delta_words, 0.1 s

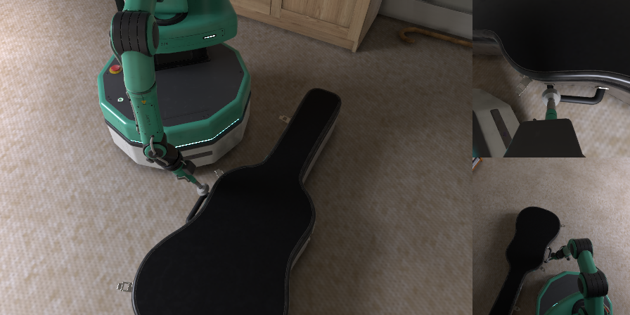R -106 1054 670, 43 90 3, -28 16 -95, 40. Camera 1153, 0 80 61, 100 0 0

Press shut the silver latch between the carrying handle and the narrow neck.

R right 7 down 1 away 33 tipaway 8 ccw 2 tipright 1
